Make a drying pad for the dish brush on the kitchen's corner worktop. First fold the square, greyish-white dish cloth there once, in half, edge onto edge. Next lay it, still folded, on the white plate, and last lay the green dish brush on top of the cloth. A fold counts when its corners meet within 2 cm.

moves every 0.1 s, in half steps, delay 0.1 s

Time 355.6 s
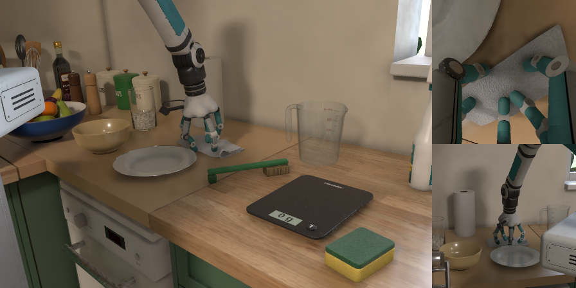C518 R488586529513599511574483566036t500455647i551484646m510514647r491513647l449483646e442450464

hold
hold
hold
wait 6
Ri489503500l511504500
hold
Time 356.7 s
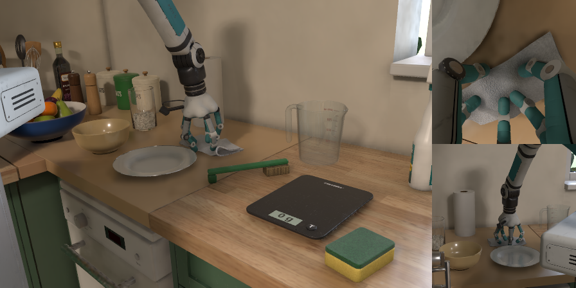C518 R488587529513599511574483566036t500455647i542487646m510514647r491513647l458486647e442450464

Rl510503500
hold
hold
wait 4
Ri513495501l488495500
hold
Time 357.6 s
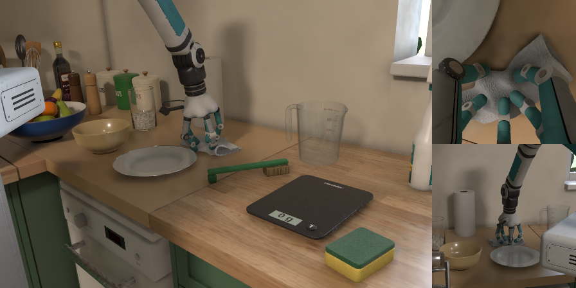C518 R488587529513599511574483565036t500455646i533490647m510514647r491513647l466490647e442450464

Ri513495500l487495500
Ri513495500l486496500
Ri512496500l489496500
hold
hold
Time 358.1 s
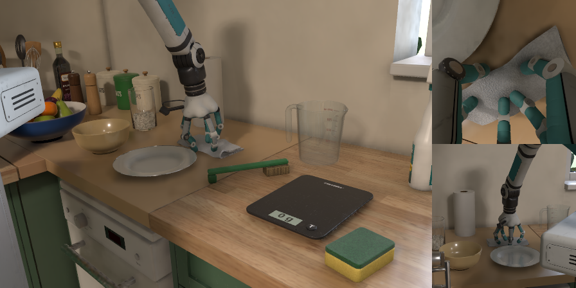C518 R488587529513599511574483565036t500455647i549484647m510514647r491513647l450484647e442450464

Ri505498500l496499500
hold
hold
R498488497
R499476496
R503470490500494503500
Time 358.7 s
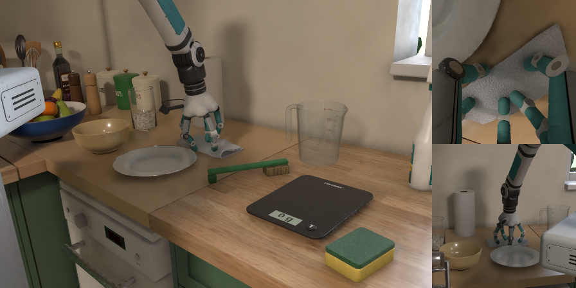C518 R488584529513599511574483566036t500455647i554483647m510514647r491513647l447483647e441449463

R507472483496488505500
R510480473492482506500
R512492465489476508500
R515496460488474511500
R515498460488474511500
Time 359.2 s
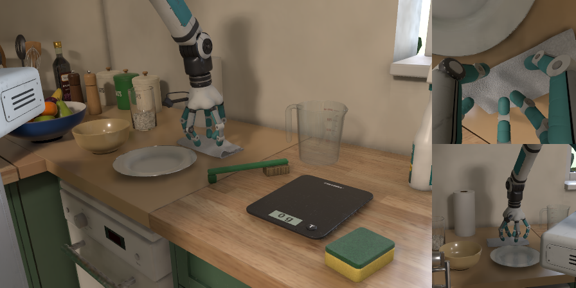C518 R491581522505600505562493578036t500455647i554482647m510514647r491513647l446483647e445447460

R511498467491480509500
R505498477492486506500
R502498486495492503500
hold
hold
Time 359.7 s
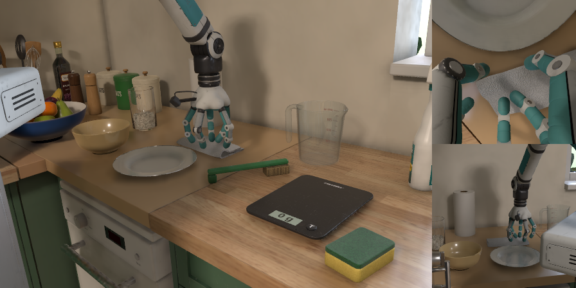C518 R493581516499600500552501585036t500455647i554482647m510514647r491513647l446483647e447448459

hold
Rm505507500r495507500
Rm506508500
Rm512516506r495507500
Rm512516505r495507499
Rm512516504r494508500
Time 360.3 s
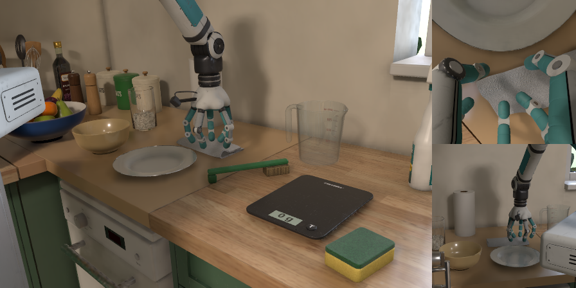C518 R493581517499600500552501585054t500455647i554482647m520528651r485520646l446483647e447448459

Rm512517502r493509500
Rm512517501r492511501
Rm512517500r492511501
Rm512517498r492512501
Rm512517497r492512500
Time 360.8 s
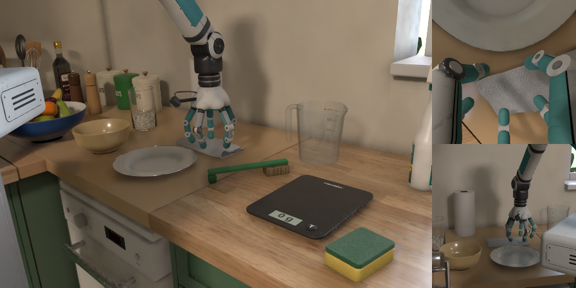C518 R493581517499600500552501585086t500455647i554482647m538552652r474535647l446483647e447448459

Rm512517496r492511500
Rm512517494
Rt500511500i489504500m512516493l511504500
Rt500515500i486504500m512516491l512504501
Ri486504500m511515490l512504501
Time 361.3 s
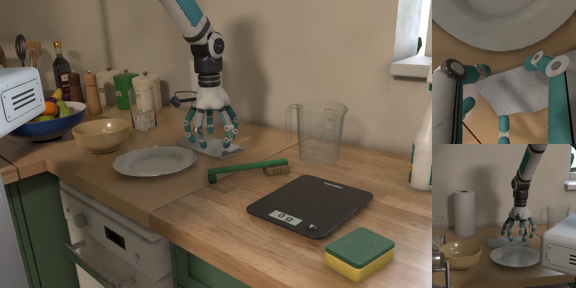C518 R493581517499600500552501585109t500463647i547485647m556577644r467546647l453485647e447448459

Rt500506500m510513490l512504501
Rm509512490l512504500
Rm507510491l512504499
hold
hold
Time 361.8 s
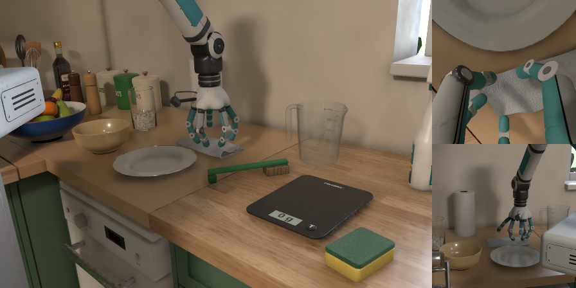C518 R493581517499600500552501585120t500469647i539487647m568594631r467546647l469490647e447448459

hold
hold
R499506498
R497514500
R496520498
R498520497
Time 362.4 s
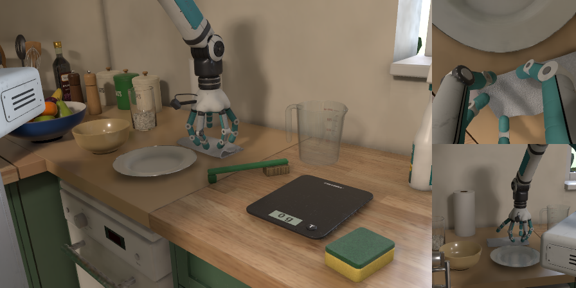C518 R493584517499600499552501585120t500469647i539487647m569595630r467546647l471491647e448450459

R498520497
R499516498
hold
R499502498
hold
hold
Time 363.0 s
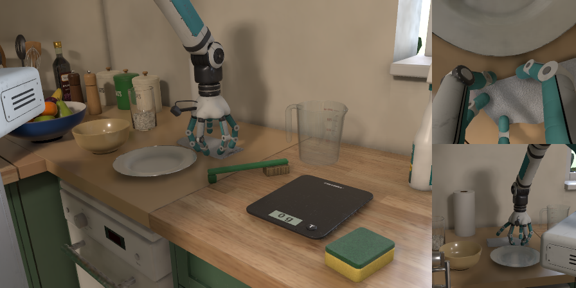C518 R493587517500600500552500585120t500469647i539487647m569595630r467545647l471491647e448452460

R497500500500500500500r492511500
Rr490513500
Rr491513500
hold
hold
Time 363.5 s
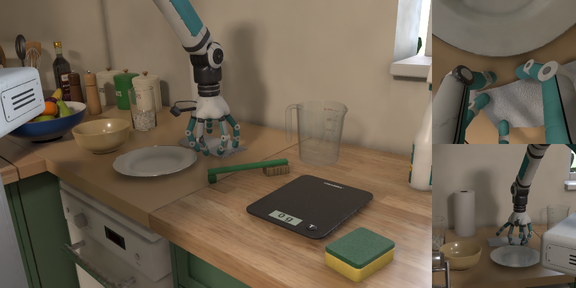C518 R493587517500600500552500585129t500469647i539487647m569595630r459557647l471491647e448452460

hold
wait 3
R500490497
R499480498
R498472504502504499500
R494472512503510498500
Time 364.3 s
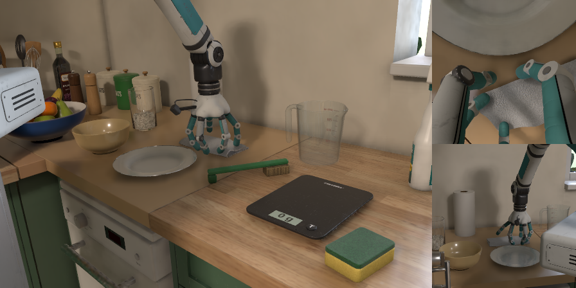C518 R493585517500600500552500585131t500469647i539487647m569595630r457559647l471491647e447450460

R490480524505518497500
R486488535505524497500
R485492540507526495500
R486494539508526494500
R488496531507522495500
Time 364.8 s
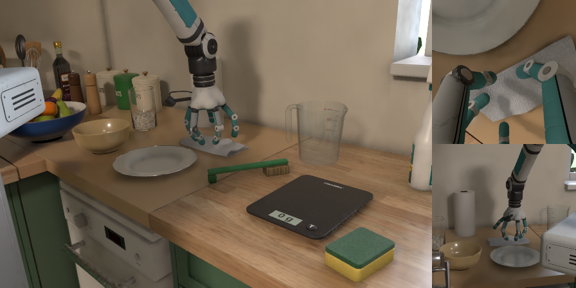C518 R490581525504600504568494573131t500469647i539487647m569595630r457559647l471491647e444449462

R491496521504516495500
R495496511
R497498502
R499498498501500502500
hold
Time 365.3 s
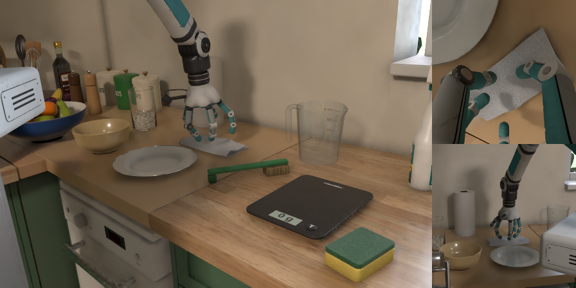C518 R489581530507600506574491566131t500469647i539487647m569595630r457559647l471491647e442450463

hold
Rt500487500i514496500l489496500
Rt500480500i519494502l485495502
Rt500482500i519494501l481494503
Ri519494500l481494502
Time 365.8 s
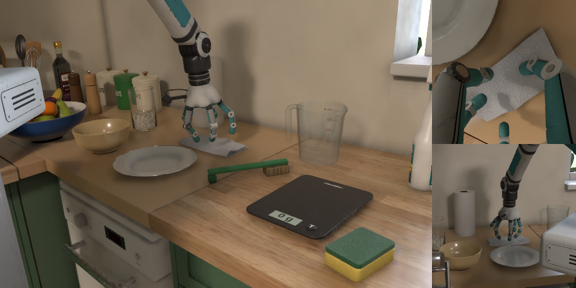C518 R489581530507600506574491566141t500455647i552483648m569595630r457559647l461487648e442450463

Ri519494498l481494501
Ri519494497l481493499
Ri519494495l481493498
Ri519494494l481493497
Ri519494493l481494495
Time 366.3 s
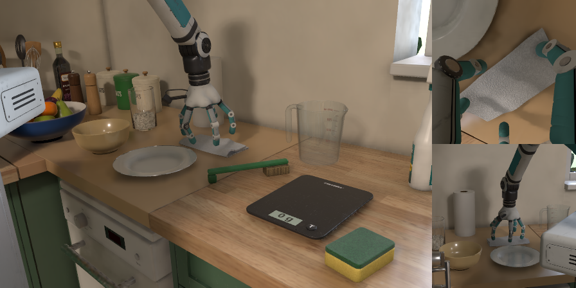C518 R489581530507600506574491566145t500449647i579474645m569595630r457559647l432478649e442450463

Ri518494492l481494494
Ri514495493l481494493
Rt500502499i511496494l482494491
Ri509497495m500499500r506491500l483495490
Rt500503499i507498496m493490509r512484501l486496491
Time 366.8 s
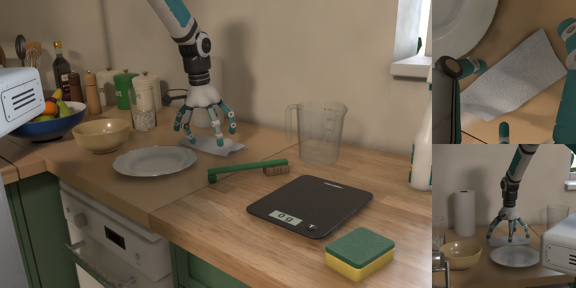C518 R489581530507600506574491566144t500450646i603466635m569595630r457559647l405469639e442450463

Rt500503499i507498496m489485512r507490503
Ri505499496m489485511r505493503l494498497
Rt500501500m489485510r505493503l495498497
Rt500499500m488484508r507490502l495498497
Rt500497501m488484507r508489501l496499498
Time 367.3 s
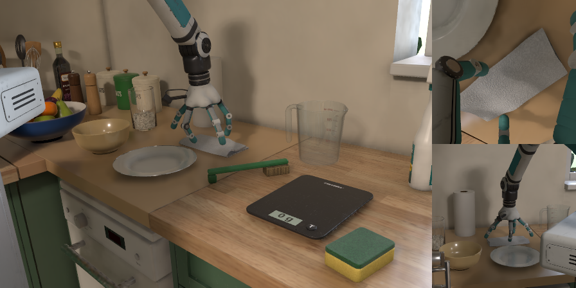C518 R489581530507600506574491566115t500453646i609465631m556577644r468544651l391465631e442450463

Rt500496501i503499498m488483506r508489500l498499498
Rm488483504r509488499
Rm488483503r509488499
Rm488483501r508488498
Rm488484500r508488497
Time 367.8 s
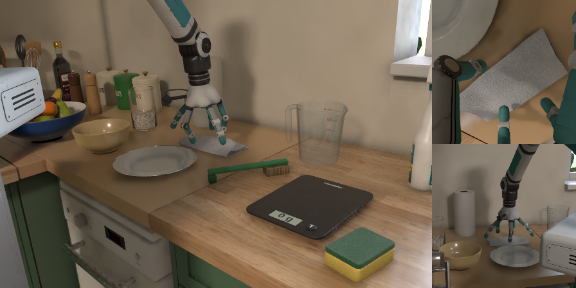C518 R489581530507600506574491566083t500449647i612464629m537551651r481527651l390464630e442450463

Rm489486500r509488497
Rm499499498r504495497
Rm489485497r504495498
Rm492489499
Rm493490500
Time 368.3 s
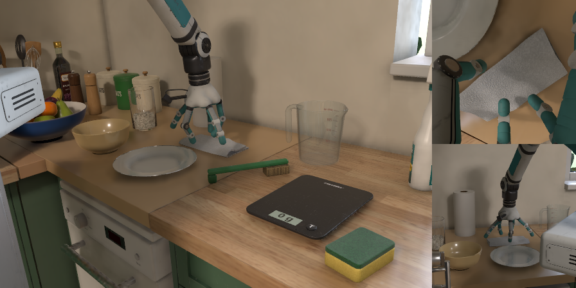C518 R489581530507600506574491566058t500449647i612464629m524534650r489515647l390464630e442450463

Rm493491500
Rm493490498
Rm492489497
Rm493490497
Rm495493498
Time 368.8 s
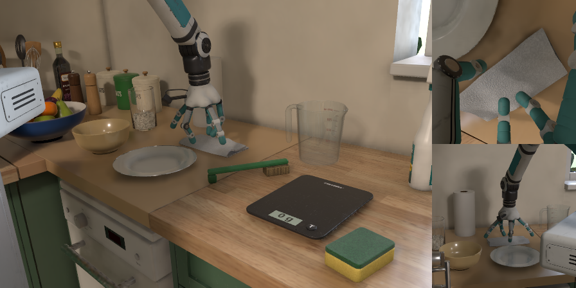C518 R489581530507600506574491566045t500449647i612464629m513519648r490513647l390464630e442450463

hold
hold
R504510499500494500500
R513520501500490500500
R513524501500492500500
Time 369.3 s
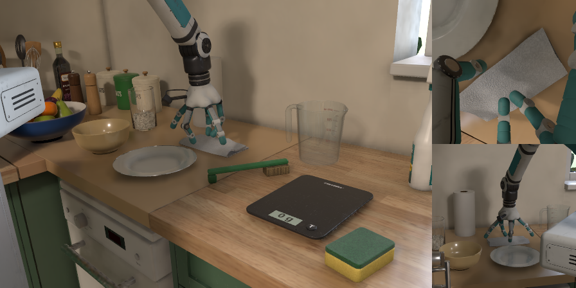C518 R490582530506600506573491568040t500449647i612464629m509513647r490513646l390464630e444452464

R507520500500494500500
R502518499
R500514497
hold
hold
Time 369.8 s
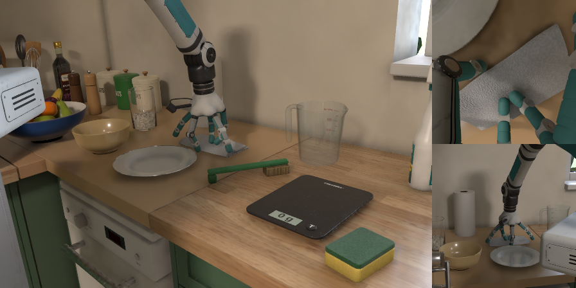C518 R491588530506600506570491571040t500449647i612464629m510513647r490513646l390464630e445456465

hold
R498502497500500497500
hold
R498500497502500499500
R498500497502500499500
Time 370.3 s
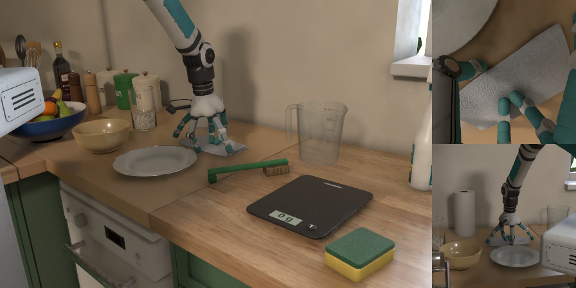C518 R491588531507599507570490571040t500449647i612464629m510513647r491513646l390464630e445455465

R498500497502500499500
hold
hold
Rt500518501
hold
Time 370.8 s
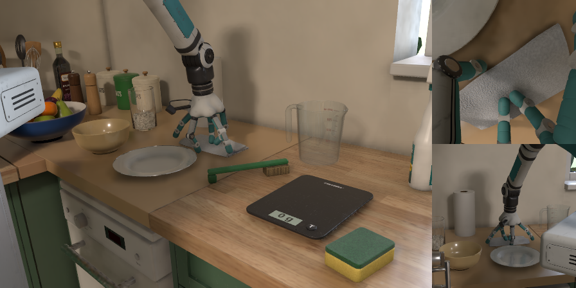C518 R491587530508599508570489571038t500452647i612464629m510513647r491513646l390464630e444455464

Rt500515501
Rt500507500
Rt500506500
Rt500508499
hold
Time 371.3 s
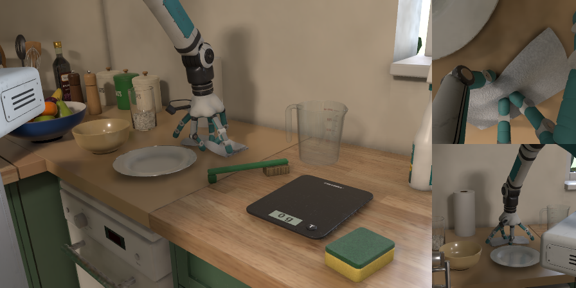C518 R491588530508599508570489571026t500470648i612464629m509513647r490513646l390464630e444455464

hold
hold
Rt500512499
Rt500514500
Rt500515499
Rt500517495
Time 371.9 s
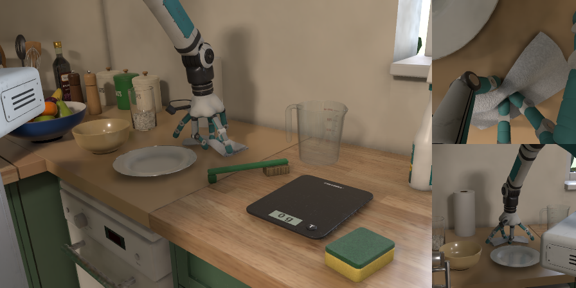C518 R491588530508599508570489571018t500482648i612464629m509514647r490514646l390464630e444455464

hold
Rt500510496
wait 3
Rm497492499r505493499
hold
Rr505493499
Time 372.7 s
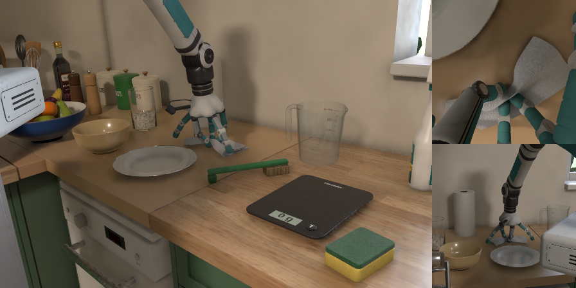C518 R491587530508599508570489571012t500491647i612464629m508514648r490514648l390464630e444455464

Rm497493499r505493499
hold
hold
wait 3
R493498493496500505500
R487488489493500507500
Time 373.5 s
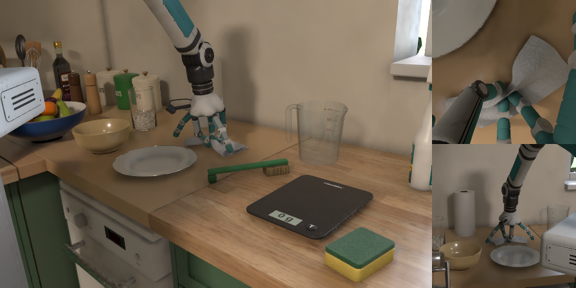C518 R491587531508599508570489571010t500489648i612464629m507512649r491511649l390464630e444454464

R485478486491500509500
R485472486491500509500
R486472488493500507500
R489478491495500506500
R494488495495500503500
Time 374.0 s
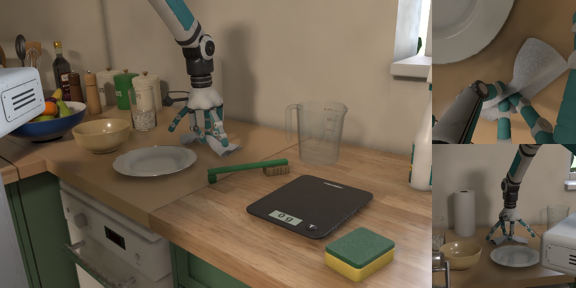C518 R488582527501600501570498571010t500489648i612464629m507511649r492511649l390464630e444451463

R498494497
hold
hold
R493492493495504506500
R486486488489510513500
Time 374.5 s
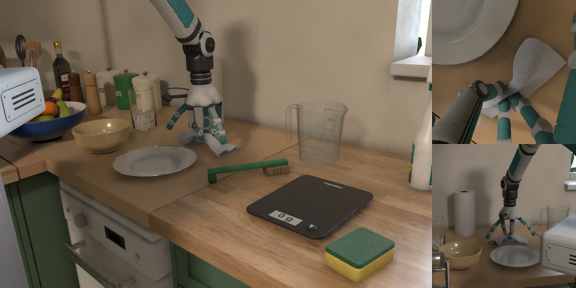C518 R487580527498600498571502571010t500489648i612464629m507511649r492511649l390464630e444452463

R480480482484514516500
R474478477481516518500
R466478470481516521500
R461482466481512521500
R458488461484508516500
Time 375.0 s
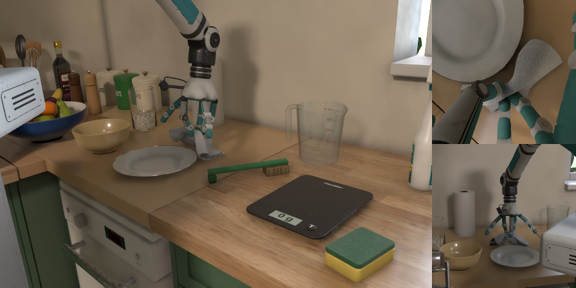C518 R479575520481597483577526558009t500489648i612464629m507511649r493511649l390464630e444453464

R456492463488504514500
R462494468491500511500
R473496475493500507500
R485498486
R494498495
